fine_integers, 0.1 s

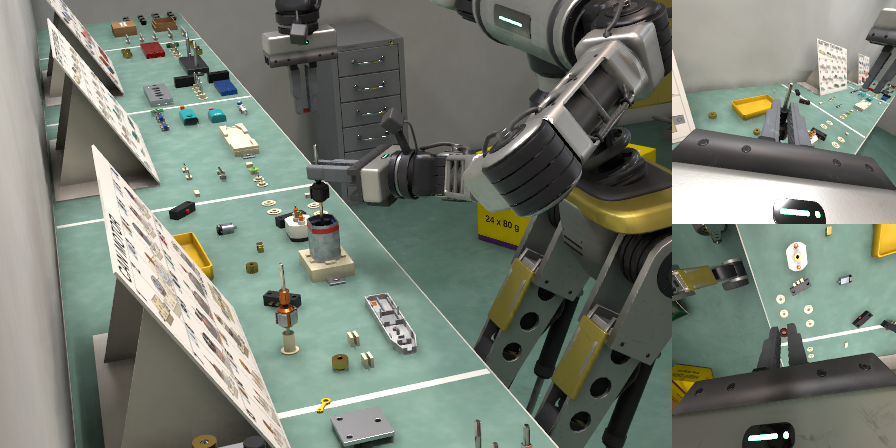R 367 -234 191, 0 0 -100, 100 -1 0, 11. L 409 -13 155, 73 -68 -4, -68 -73 0, 11. Base. Camera 761 1381 642, -24 -90 -37, -96 28 -8
36676,-23372,19096,-22330,-22088,61,1126,40932,-1274,15506,18243,-7157,17555,1142,0,0,0

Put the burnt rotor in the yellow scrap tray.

36664,-23369,19113,-22332,-22089,57,46,40901,-1173,17268,18212,-7147,17577,0,0,-3,0
